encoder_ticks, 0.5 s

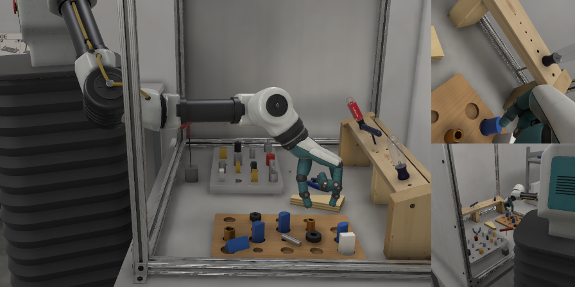R joints 2 44 83 24 -52 11, 436 -571 878, -5 -22 -97, 97 -22 0, 21, tips 15 22 125, 15 72 126, 7 43 74, -10 40 66, -21 39 60. Torso joints 439. Base. Camera -86 -1372 1315, 33 89 -32, 94 -35 -1
2067,2546,2992,2324,1455,2172,21,15,22,125,15,72,126,7,43,74,-10,40,66,-21,39,60,439,0,0,2048

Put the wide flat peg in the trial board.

2137,2546,2880,2370,1489,2082,22,15,21,125,15,73,126,7,44,73,-10,40,66,-21,39,60,439,0,0,2048
